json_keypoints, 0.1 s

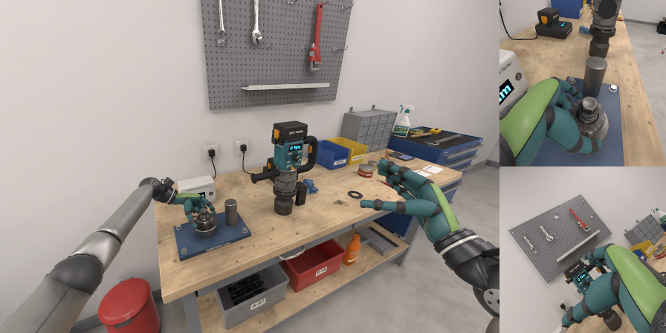R 558 -114 375, 38 92 4, 84 -37 40, 96, tips 15 -12 123, 21 106 124, 4 106 125, -13 107 122, -28 104 102. L 656 375 80, -20 -62 -76, -95 31 0, 55, tips 17 0 124, 15 -96 125, 6 -43 71, -10 -42 61, -22 -40 55. Camera 138 28 584, 86 27 -43, 30 -95 0
{"right": {"points": [511.5, -224.8, 370.9, 508.9, -92.9, 351.9, 606.3, -135.3, 398.5], "thumb": [14.9, -11.9, 123.1], "index": [21.1, 105.6, 124.2], "middle": [3.9, 106.2, 125.3], "ring": [-12.6, 106.7, 121.6], "little": [-28.2, 104.4, 102.2]}, "left": {"points": [680.1, 448.7, 171.8, 620.6, 386.3, 80.4, 691.5, 363.1, 80.6], "thumb": [17.3, 0.5, 124.0], "index": [15.0, -95.6, 124.9], "middle": [6.5, -42.6, 70.6], "ring": [-9.7, -41.7, 61.0], "little": [-21.6, -39.8, 54.9]}}

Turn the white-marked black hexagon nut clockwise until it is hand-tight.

{"right": {"points": [511.6, -224.9, 370.8, 508.9, -93.0, 351.9, 606.4, -135.3, 398.4]}, "left": {"points": [680.1, 448.7, 171.4, 621.5, 386.0, 80.0, 690.4, 363.4, 80.1], "thumb": [15.5, -0.6, 124.0], "index": [15.3, -93.1, 125.0], "middle": [6.5, -43.8, 77.7], "ring": [-9.7, -40.4, 64.7], "little": [-21.5, -39.3, 58.5]}}
